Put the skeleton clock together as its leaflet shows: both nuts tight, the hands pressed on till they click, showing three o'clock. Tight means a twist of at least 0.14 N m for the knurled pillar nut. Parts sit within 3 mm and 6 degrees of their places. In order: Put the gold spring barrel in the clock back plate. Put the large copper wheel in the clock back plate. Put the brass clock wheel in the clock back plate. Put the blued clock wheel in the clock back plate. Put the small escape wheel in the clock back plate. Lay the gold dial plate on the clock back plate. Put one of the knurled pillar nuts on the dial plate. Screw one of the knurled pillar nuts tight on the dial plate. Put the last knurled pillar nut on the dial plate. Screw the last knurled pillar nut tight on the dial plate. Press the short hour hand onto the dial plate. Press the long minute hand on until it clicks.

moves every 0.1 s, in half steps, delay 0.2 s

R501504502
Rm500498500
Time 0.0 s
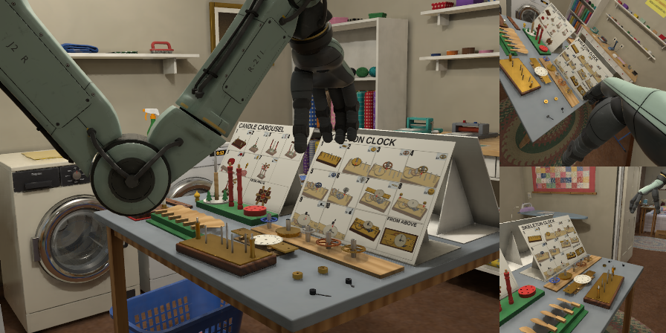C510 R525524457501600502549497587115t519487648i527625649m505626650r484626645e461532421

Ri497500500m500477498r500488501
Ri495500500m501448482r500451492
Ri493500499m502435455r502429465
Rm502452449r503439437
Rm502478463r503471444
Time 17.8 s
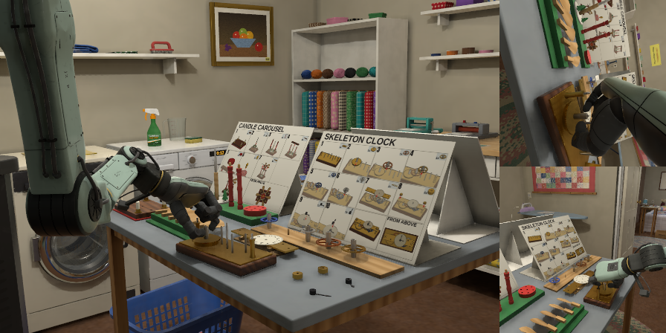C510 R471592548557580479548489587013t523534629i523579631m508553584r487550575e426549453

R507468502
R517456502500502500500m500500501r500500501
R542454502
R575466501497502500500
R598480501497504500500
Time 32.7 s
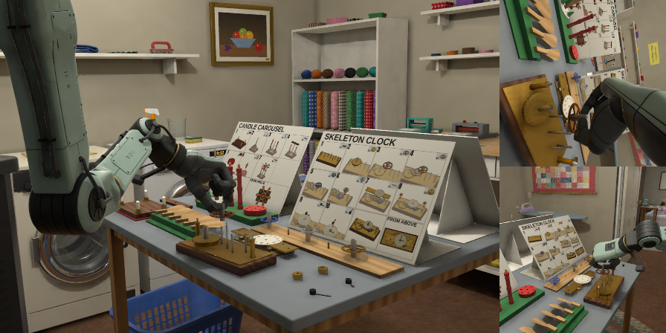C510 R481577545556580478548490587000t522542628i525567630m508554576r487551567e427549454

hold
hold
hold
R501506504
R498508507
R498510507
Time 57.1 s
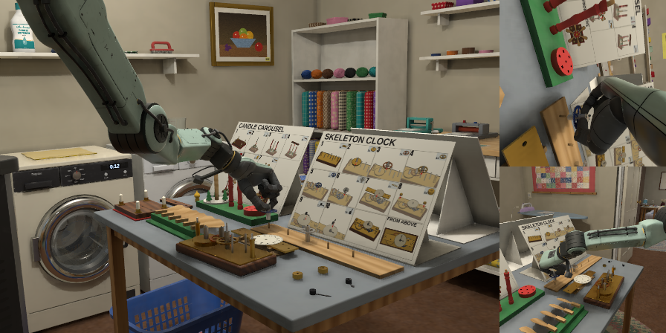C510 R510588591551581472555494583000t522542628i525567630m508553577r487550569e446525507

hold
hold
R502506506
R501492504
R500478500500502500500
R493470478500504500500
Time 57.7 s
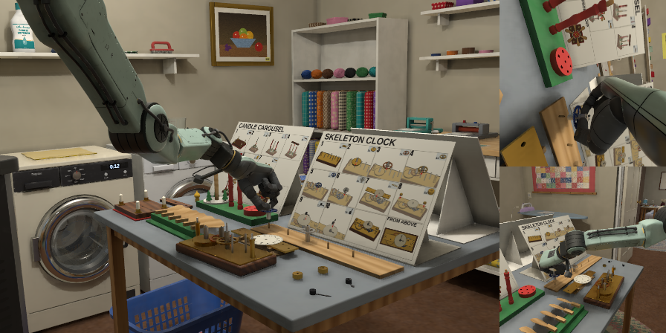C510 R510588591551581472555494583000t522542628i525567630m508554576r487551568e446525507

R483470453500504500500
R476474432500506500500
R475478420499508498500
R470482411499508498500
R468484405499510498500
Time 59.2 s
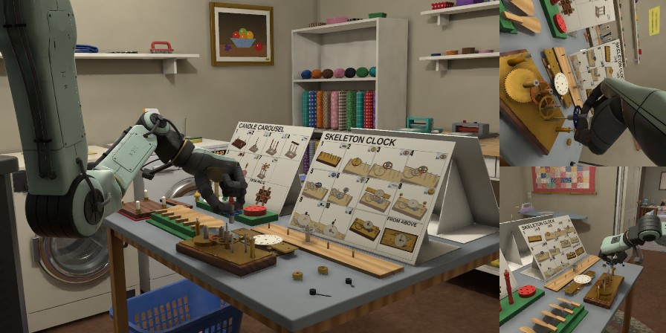C510 R486574530548581466568490572000t522542628i525567630m508554576r487551568e427550451

R501514502
hold
R501504502
hold
hold
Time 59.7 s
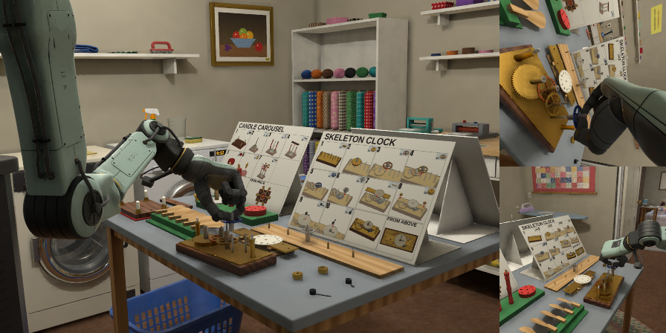C510 R486578530547581465569491572000t523542628i525567631m508554576r487551568e426550450

R502506503
R502508503
R501510502
R501512502
R501512502
R500512503
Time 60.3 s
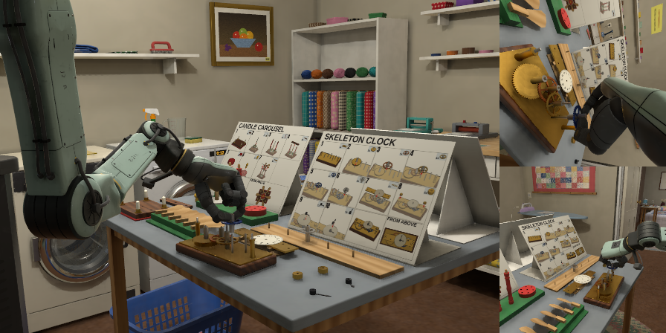C510 R486579530547581464569491572000t523542628i525567631m508554576r487551568e426550450

R500512503
R502512503
R502510503
hold
hold
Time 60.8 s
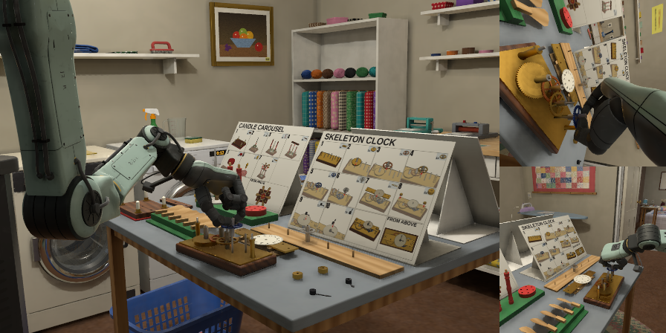C510 R486581530547580464569491572000t523542628i525567631m508554576r487551568e426550449

R501512502
R501520502
R501526502
R501528502
R501524502
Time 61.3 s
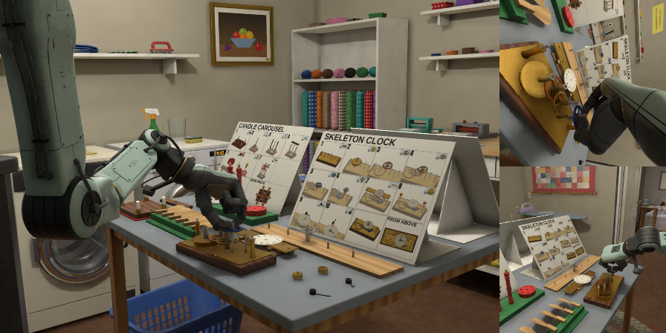C510 R486583530547581464569491572000t523542628i525567631m508554576r487551568e426550449

R501518502
R501520502501500502500
R501524502
R501520502
R501516504
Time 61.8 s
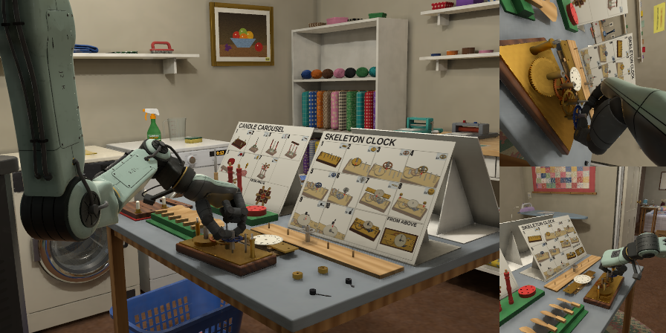C510 R486589529547581465569491572000t523542627i525567631m508554576r487551568e426550448

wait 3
Rt501504499i501496498
Rt500501500i500499500
Rt500499500i500501500
hold
R501506502t500499500i500501500
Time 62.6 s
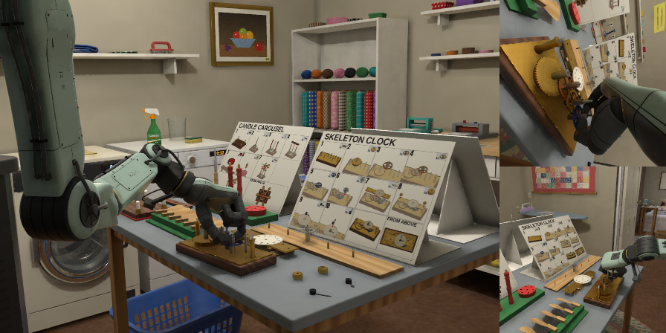C510 R486591530547581465569491572002t522541628i524568631m508554576r487551568e426550448

Ri500501500
Rt500495500i499505500m500500501r500500501
Rt501490502i499511499m500499506r500498505
Rt501489503i499509500m500498509r500499506
Rt500491501i499505499m500498509r500499506
Rm500500507r500499506
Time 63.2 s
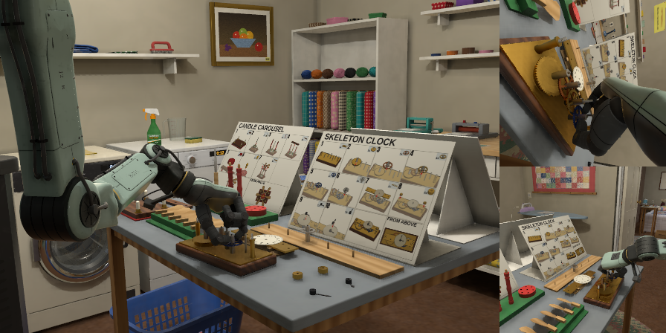C510 R486591530547581465569491572011t522535628i524576630m508553579r487550571e426550448

Rt501496500i500499500m500500505r500499506
Rt501498501r500499504
Rt501499501m500500502
Rt501500501
Rt501501501r500500501
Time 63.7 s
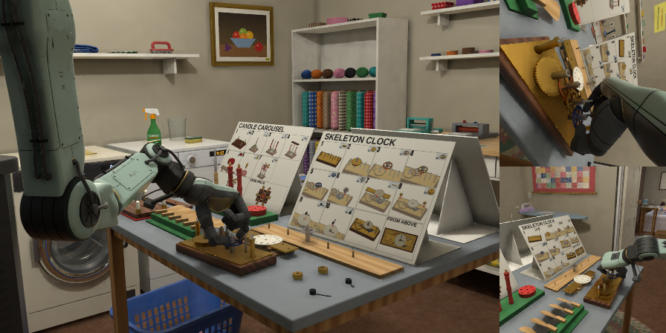C510 R486591530547581465569491572017t522529628i523578631m508552589r487549579e426550448

hold
Rt501502500
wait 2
Rt501501501
hold
R502502503
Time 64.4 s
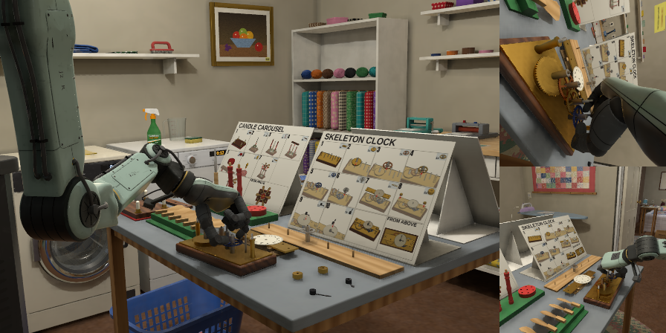C510 R486591529547581465569491572014t522532628i523578631m508552589r487549580e426550448

R502494503
R502484503
R501476502t500501500
R501480502t500502500
R501492502
hold
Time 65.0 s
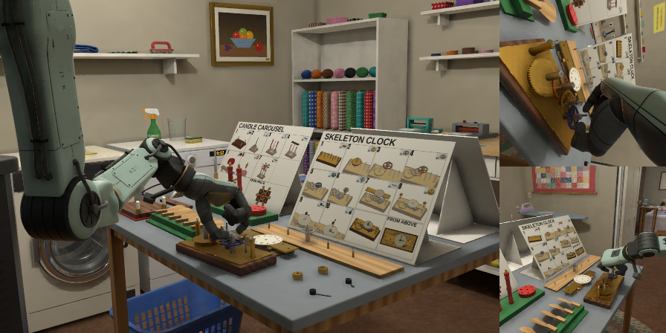C510 R486587529547581465569491572014t523532629i523578631m508552589r487549580e426550448

hold
R513498510t500498500i500502500
R526490520t499495500i499506500
R543490532t499491502i499509500
R561492544t499492500i499508500
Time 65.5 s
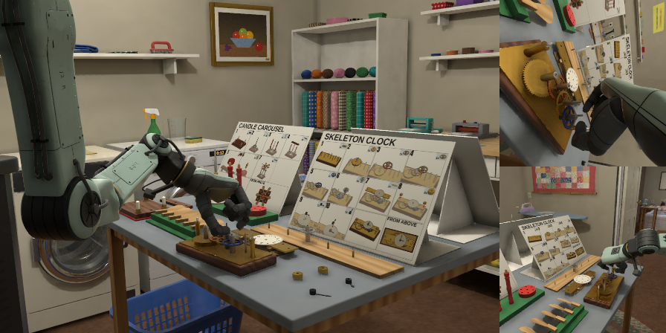C510 R487585530547581465569491572013t523534629i523578631m508552589r487549580e426550449

R578498553502498503500
R589504557508496504500
R579504547525492503500t500499499
R563504534544486503500
R554504526549482507500
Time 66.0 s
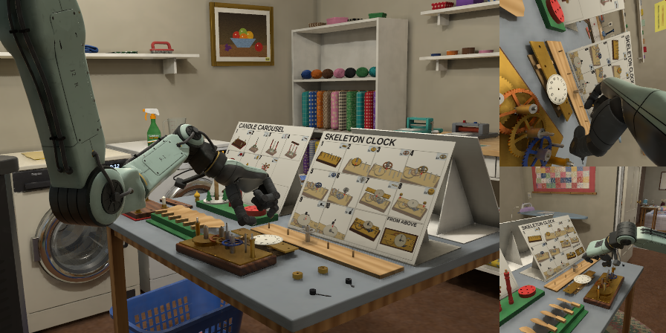C510 R506582541546583467569491572027t522525629i522588631m508552589r487549580e433548463

R550502524546478509500
R550504527534480517500
R550510527514484527500
R547510529501486533500
R544512529496486537500
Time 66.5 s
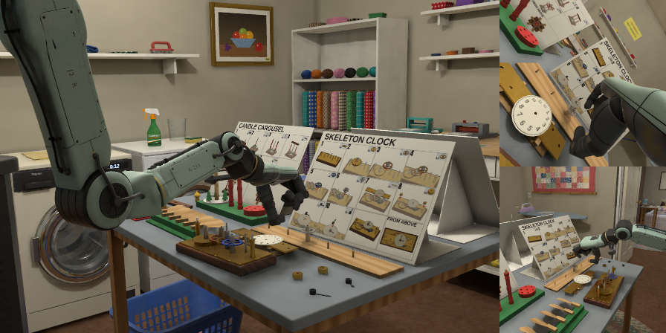C510 R521583550539592507559469575027t522524629i522588631m508552589r487549580e437548459

R541520526493488536500
R535528521492492532500
R520528512495496519500
R508520507
R501512502
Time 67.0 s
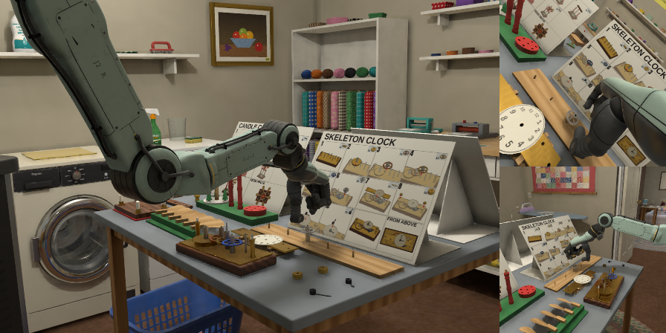C510 R532586556507600506557491582027t522524629i522588631m508552589r487549580e457540473

hold
hold
hold
hold
R504516515
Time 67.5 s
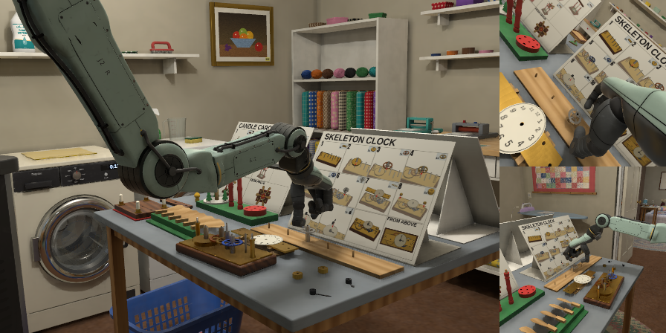C510 R532588556504600506556493582027t522524629i522588631m508552589r487549580e458539474

R504526525
R503532520
R504532512
R503524507
R504516505
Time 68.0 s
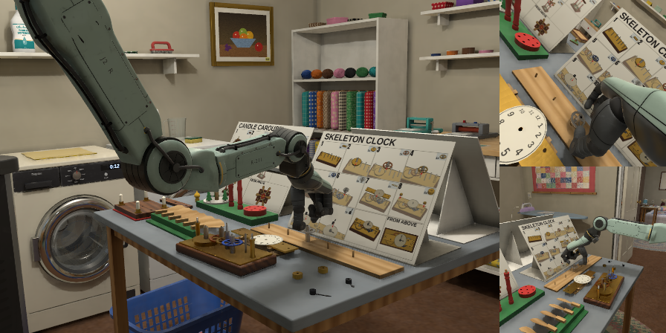C510 R532592559504600506557493582027t522524629i522588631m508552589r487549580e459538476

R502512503
hold
hold
hold
Rt500502500i500498500
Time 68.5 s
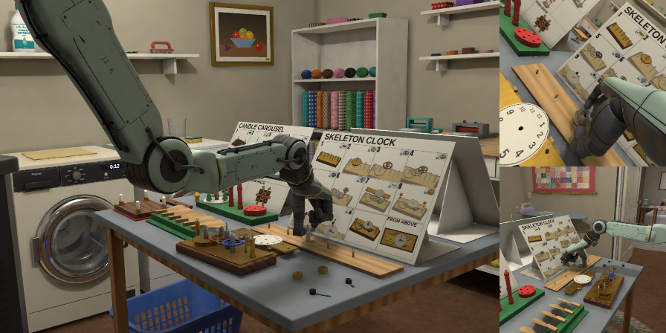C510 R533596560504600506556493582027t522524629i522588631m508552589r487549580e460538476

Rt501505500i501495500
Ri501495500
Rt500504500i500495500
Rt500503500i500495500
Ri501495500
Rt500497500i501495500
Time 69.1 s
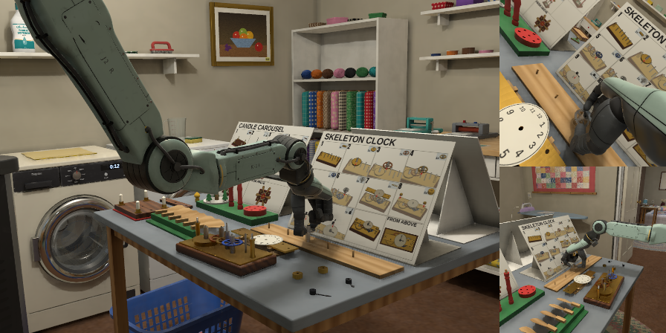C510 R533596560504600506556493582019t522529629i523582631m508552589r487549580e460538476

Rt500499500i500499500
Rt500503499i500497498m500500498r500500498
Rt500504499m500500496r500500496
Rt500504499i500496499
Ri501495498m500500496r500500496
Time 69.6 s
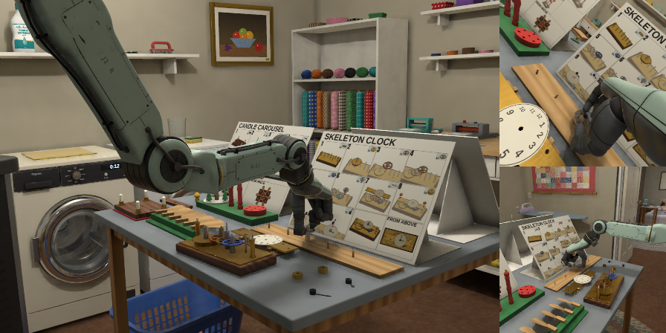C510 R533595560504600506557493582017t522530629i523579631m508552589r487549579e460538476

Rm500500497r500501497
hold
hold
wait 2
R502504503
R504502505
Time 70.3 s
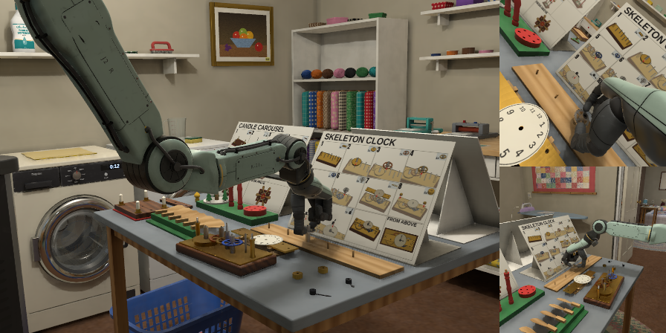C510 R533595560504600506556493582016t523531629i523580631m508552583r487550574e460538476

R504498505
R504492505
R502490503
R502488503
R504484505
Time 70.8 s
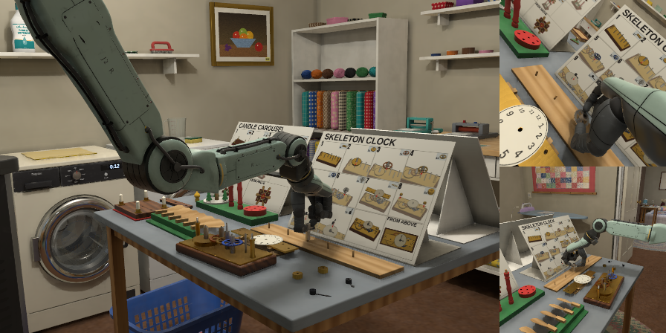C510 R533593560504600506557493582016t523531629i523580631m508552583r487550574e460538476

R504480505i501494498m500500498r500500499
R504490505
Rm500501497r500500498
hold
R502504503
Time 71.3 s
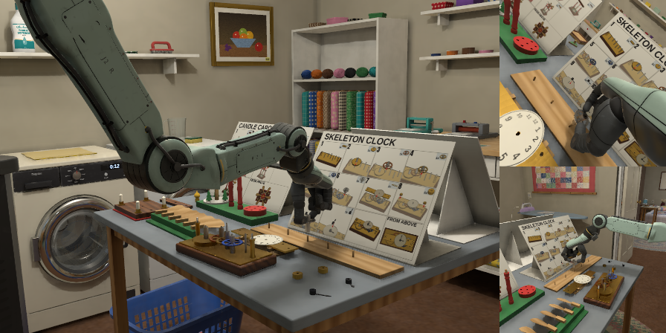C510 R533589560504600506557493582016t523531629i523579631m508552582r487550573e460538476

R502502503
R500490500
R495478497500498500500
R482470487500496500500
R464468475498492501500
R443470458497488500500
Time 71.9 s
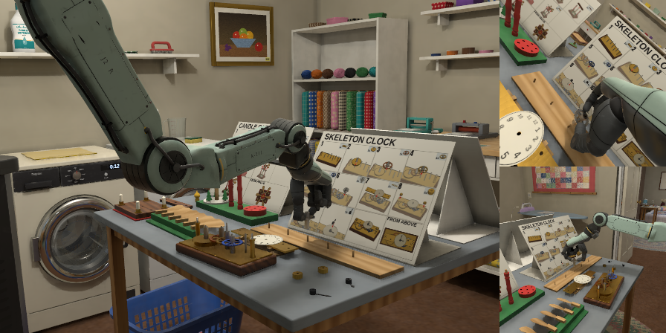C510 R532585559504600506556492583017t523531629i523579631m508553580r487550572e459538476

R429470447499486498500
R424474440499484498500
R424480438497484500500
R423486436498484501500
R426490439497484500500
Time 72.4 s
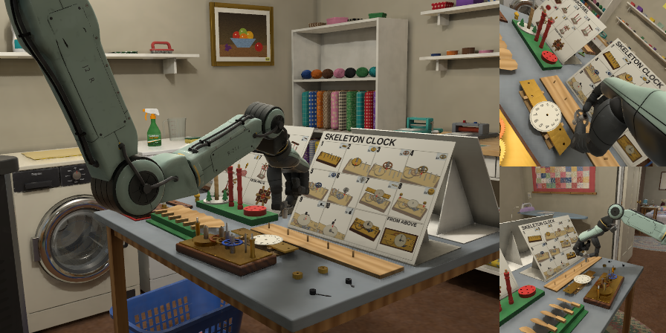C510 R516576547506600506546492588017t523531629i523579631m508553580r487550572e447545464

R432500447497486500500
R443510458498490501500
R466522476
R485528491497496502500
R497526500
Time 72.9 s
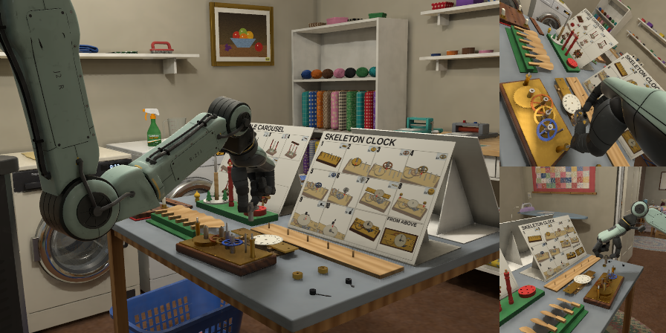C510 R496573531507600506534491593017t523531629i523579631m508553580r487550572e431549449

R501518502
R501510502
hold
Rt498502498r500501499
hold
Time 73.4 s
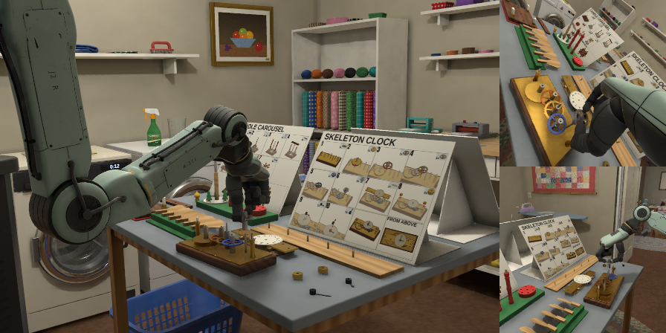C510 R494577529506600505533493594017t523531629i523579631m508553580r487550572e429550447

hold
R503506500
R502508499t499503499i501493497m500500499
R502510499
R503512500t500505498i502491496m500500498r500500498
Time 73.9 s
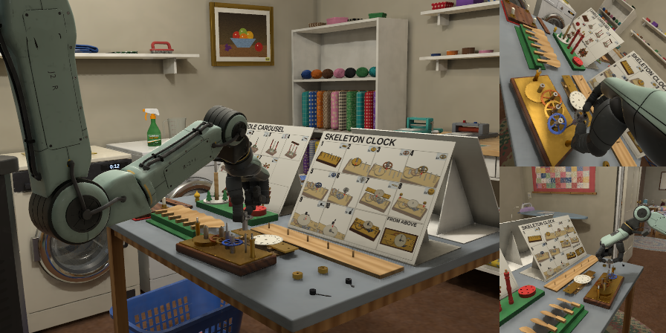C510 R494578529506600505533493594017t522531629i523580631m508553580r487551571e429550447

R502512503
R501510502
R501512502m500501498r500501499
R501512502
R500510503
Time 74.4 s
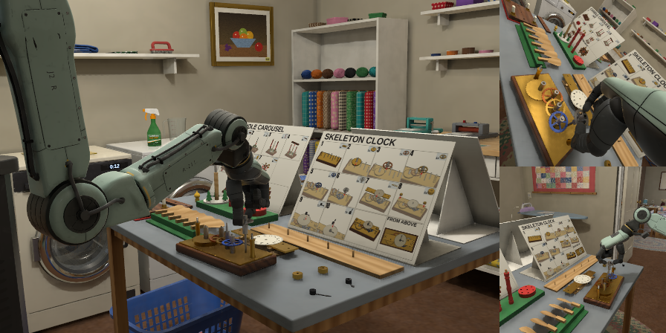C510 R494580529506600505533493594017t522531629i524579631m508553578r487551569e429550447

R500508503500500500500
hold
hold
R501504502
hold
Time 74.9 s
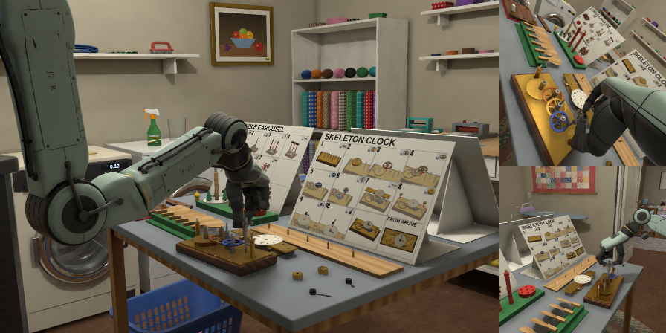C510 R494581529506600506533493594017t522531629i524579631m508554576r487552568e428550446

R501508502
R501514502
R501522502
R504528502
R504528502
R501522502
R501522502
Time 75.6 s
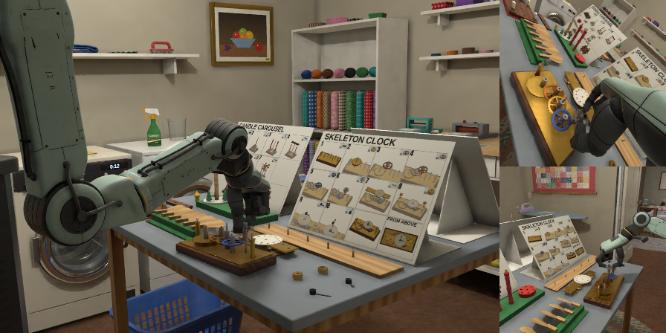C510 R494585529506600506533493594017t523531629i524579631m508554576r487552568e428550446

R501524502
R504520502
R503516500
R501512502
hold
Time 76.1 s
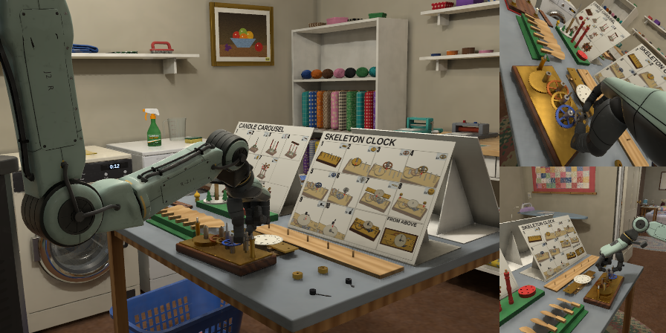C510 R494590529506600506533493594017t523531629i524579631m508554576r487552568e427550445

hold
hold
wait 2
R503504500
hold
hold
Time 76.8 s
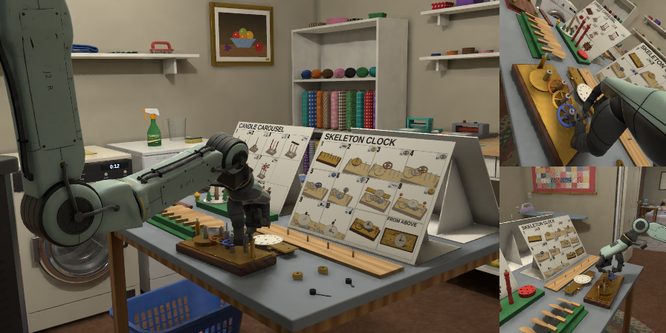C510 R494591529506600506533493594017t523531629i524580631m508554576r487552568e427550445

Rt499503499i500496499
Rt501500500i500499500
Rt500499500i500501500
hold
Rt499498500i500502500
Rt500497500i500504500m500499503r500499502
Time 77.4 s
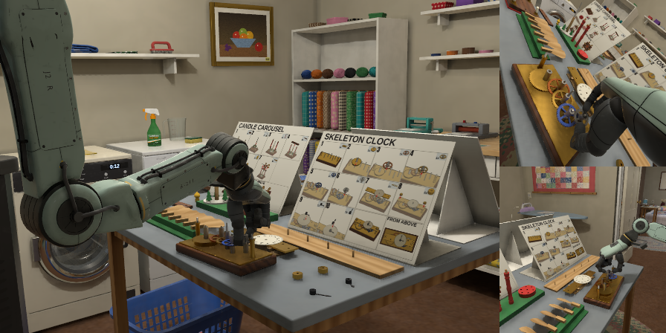C510 R495591529506600506533493594018t523531629i524580631m508554576r487552568e427550445

Rt500494500i499507499m500499506r500498506
Rt499494500i498507499m500500507r500497508
Rt499497499m500500507r500498508
Rt499499500m500500506
Rm500499505r500500503
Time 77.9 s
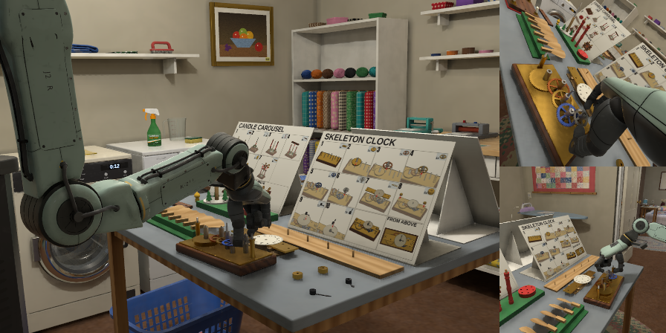C510 R495591529506600506533493594028t523524629i522588631m508554583r487549575e427550445

Rm500499504
R501498502r500500501
R501486502
R501474502
R501462502
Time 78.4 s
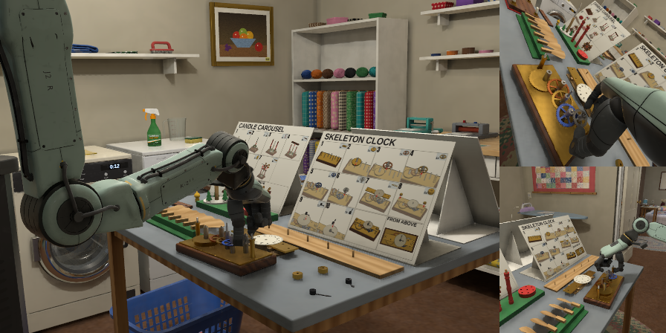C510 R494590529506600506533493594028t522524629i522589630m508552589r487548579e427550445

R501452504
R501448504
R502460503
R502484503
R501500502
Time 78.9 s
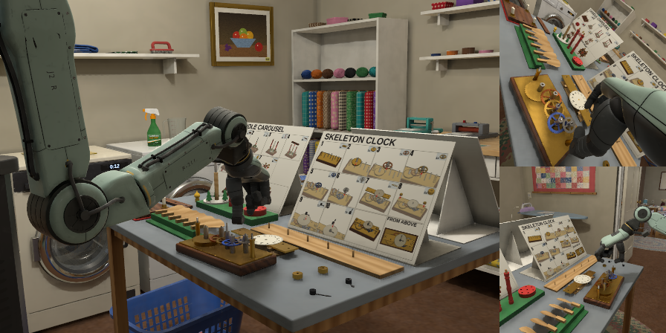C510 R494577529507600506533492594028t522524629i522589630m508552590r487548579e429550447

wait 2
Rt500500501i500501502m500500501
Rt501495509i500508511m499501513
Rt502482518i502522519m498516539
Rt500470518i506531516m499551556
Rt500471510i508525507m501567545
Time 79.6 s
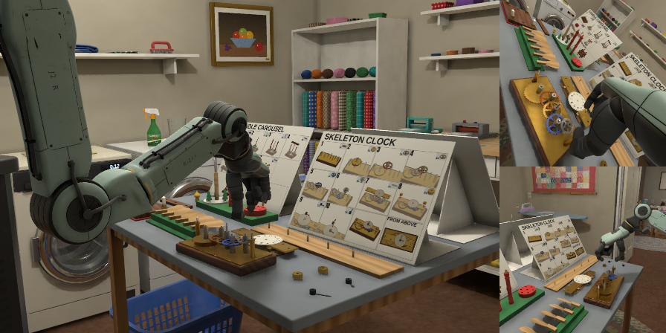C510 R494575529506600506533493594033t522521634i522594638m508552597r487548579e430550448

Rt497481501i507512500m502551520
Rt497491498i504504499m502530503
Rm501512500
Rm500507500
hold
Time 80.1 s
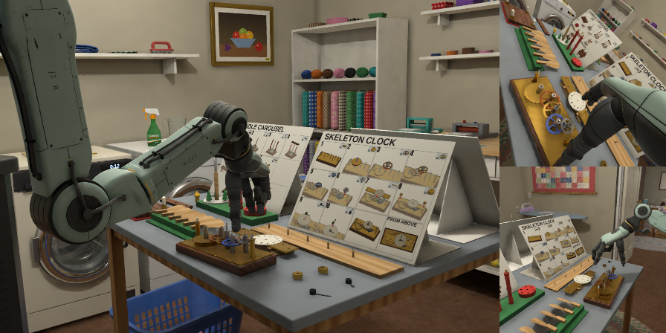C510 R494575529506600506533493594115t521488648i530623650m508621650r487548579e430550448

R505500509500502500500t500504501i500497500m500496499
R509494521500504500500t500508501i500495500
R514490537498506501500t500508501i500496500m500495500
R522492557498510504500i500501498m500495500
R530498576498514504500i501504498
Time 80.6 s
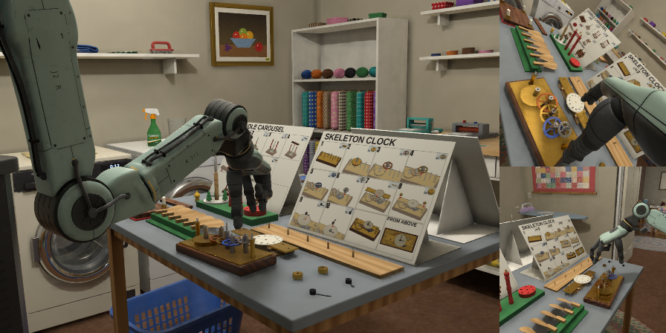C510 R495574532506600505535493593107t520493649i530616652m508621649r487548579e431549449

R535506592498518504500m500497500
R535526592498522504500t500501500i500503499
R528554577498522504500t499500500i500498499
R518568552500518503500i500498500
R507562525501512502500
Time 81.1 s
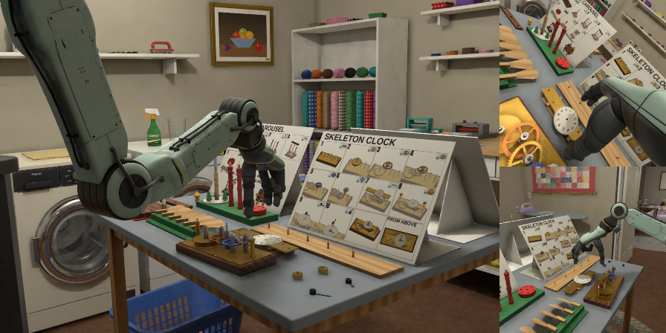C510 R504576553502600502550497587103t520496649i531619650m508617649r487548579e443546465

R503548507
R501534504502502499500
R501522504
hold
hold
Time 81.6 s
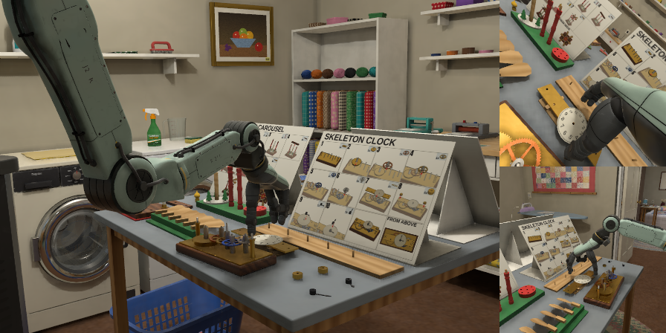C510 R505588558501600501557499582103t519495649i531617650m508617650r487548579e444545469

hold
R502520503
R504534505
R504536505
R504530505
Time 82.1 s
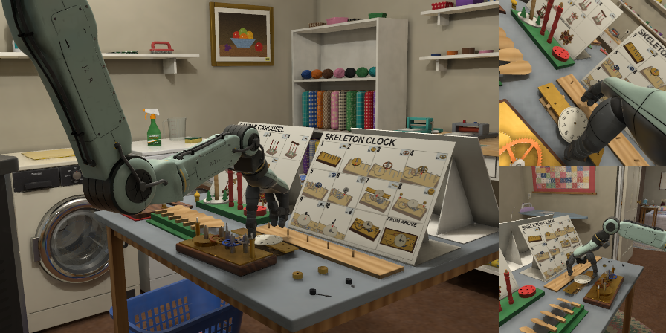C510 R505591558501600501557498582103t519495649i531617650m508617650r487548579e444545469

R502522503
R501516502
hold
Rt501500500
hold
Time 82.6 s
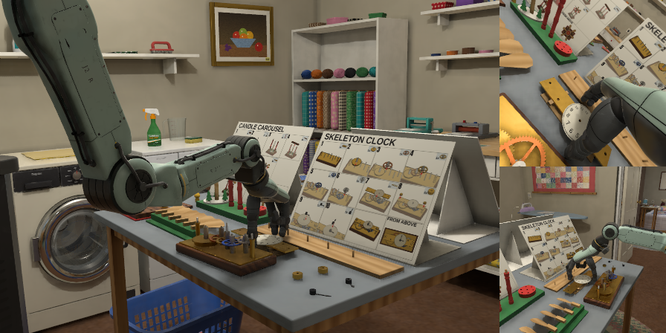C510 R505596559501600501557498582102t519496649i531617650m508617650r487548579e444545469

Rt501499500
hold
hold
R501506504
Rt501498500
hold
R502506503
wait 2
Rt501502500i500497500m500496501
Rt500503500i500496500m500494501
Rt500503500i500496500m500495500
Rt500503500i500496500m500495500
Rt500503500i500496500m500495500
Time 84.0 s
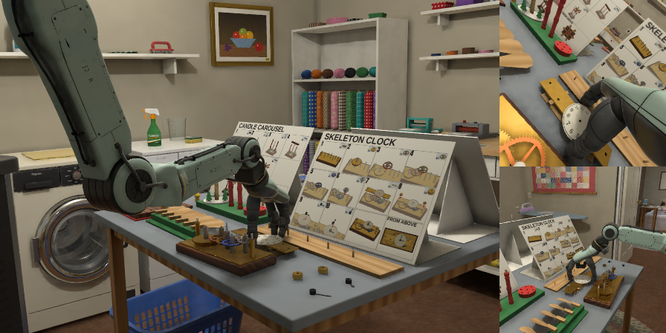C510 R505597559501600502557498582097t520498649i531613650m508614650r487548579e444545469

Rt500503500i500496500m500495500
Rt500503500i500496500m500495500
Rt500503500i500496500m500495500
Ri500496500m500495500
Rt500503500i500496500m500495500
Ri500496500m500495500
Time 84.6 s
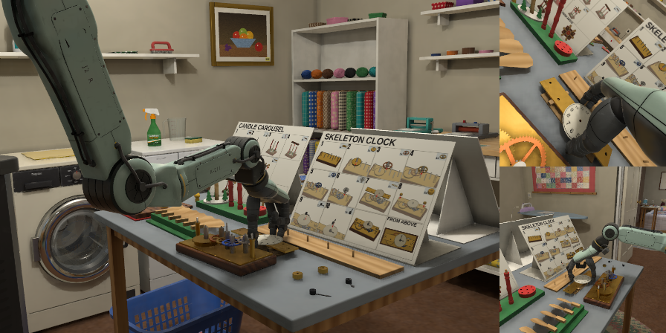C510 R505597559501600502557498582085t520503649i531607650m508607650r487548579e444545469

Rt500503500i500501500m500499500
Rt500502500i500499500m500498500
Rt500510500i500495500m500495499r500500497
Rt500517500i499491500m500491499r500500496
Rt500518500i499491500m500490499
Rt500519499i499489500m500488499r500500497
Rr500500497
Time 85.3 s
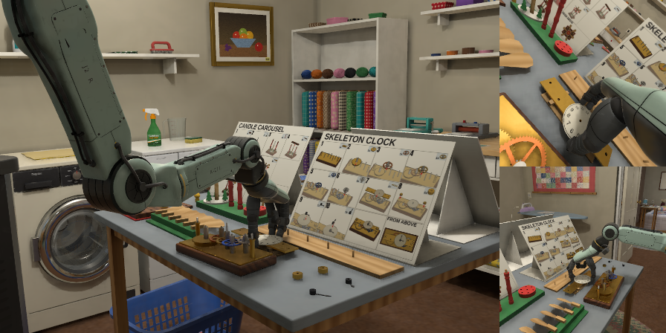C510 R505597559501600502557498582078t520507649i531603650m508603649r487549576e444545469

Rt501519499r500500497
Rr500501497
R502506503r500501497
R502502503
R502500503r500501497
